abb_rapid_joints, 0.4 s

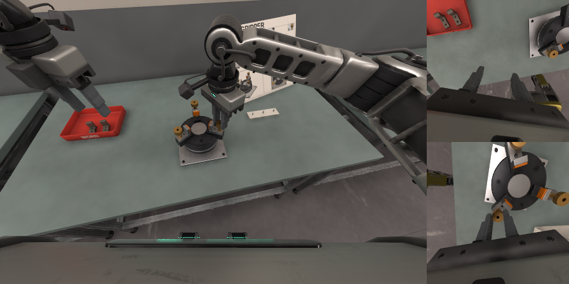R joints 81 18 -78 100 -98 100 132, 403 -20 997, 1 -1 -100, 79 62 0, 23. L joints 90 67 -69 120 -79 108 -139, 358 277 1090, 0 0 -100, -24 -97 0, 60. Torso joints 446. Base. Head 0 55. Camera 112 0 1308, 57 0 -82, 0 -100 0
T_ROB_R: MoveAbsJ [80.8,18.0,-78.5,100.2,-97.6,100.4,132.5], vmax, fine, tool0;
T_ROB_R: g_MoveTo 23.3;
T_ROB_L: MoveAbsJ [89.8,66.9,-69.2,119.8,-79.4,107.8,-139.4], vmax, fine, tool0;
T_ROB_L: g_MoveTo 59.6;
Set_torso [446.5];
Set_base [0.0,0.0,0.0];
Set_head [0.0,55.1];

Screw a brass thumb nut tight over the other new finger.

T_ROB_R: MoveAbsJ [80.9,18.0,-78.5,100.3,-97.6,100.3,131.8], vmax, fine, tool0;
T_ROB_R: g_MoveTo 37.3;
